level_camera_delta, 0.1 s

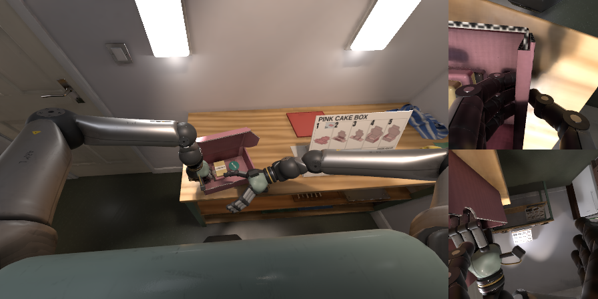R 21 558 211, -88 44 -18, 14 -13 -98, 125, tips 0 -72 145, 23 71 147, 0 71 147, -23 71 146. L -106 647 301, 3 100 8, -96 5 -28, 8, tips 0 13 145, 23 -13 147, 0 -13 147, -23 -13 147. Base. Head -4 54. Camera 1501, 0 81 59, 100 0 0

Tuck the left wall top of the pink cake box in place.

R532500513500507500500t500499500i500500500m500500500r500500500 L497501505500503500492t500496498i500502499m500502499r500502499 B500500500
